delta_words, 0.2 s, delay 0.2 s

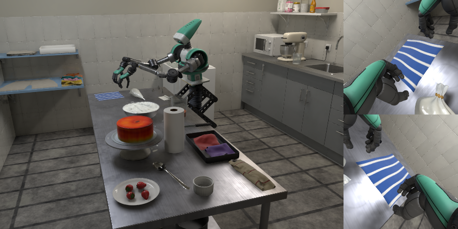R -499 657 2734, -2 100 -3, -71 -3 -71, 32, tips 15 24 124, 21 70 126, 4 70 125, -12 71 122, -27 73 109. L -424 656 2557, -3 100 0, 100 3 -1, 32, tips 15 -23 125, 21 -70 125, 4 -71 125, -12 -71 121, -28 -73 109. Base. Camera 1594, 0 34 94, 100 1 0

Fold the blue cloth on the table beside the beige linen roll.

R left 27 down 36 near 12 tipaway 0 open 1t500500500i500500499m500500500r500499500l500500500 L left 28 down 38 near 3 tipaway 0t500500500i500500500m500500500r500500500l500500500 B500500500
